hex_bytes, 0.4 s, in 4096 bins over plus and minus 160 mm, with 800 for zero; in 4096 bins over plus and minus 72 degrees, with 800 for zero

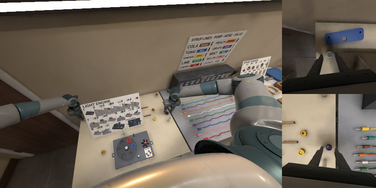R 249 765 435, 0 100 0, 99 0 11, 48. L -483 769 375, 0 100 0, 90 0 44, 50. Base. Camera 811, 0 76 64, 100 0 0

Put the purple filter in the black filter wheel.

8007FE8558008008009F48037FA8018008008009BE800800800
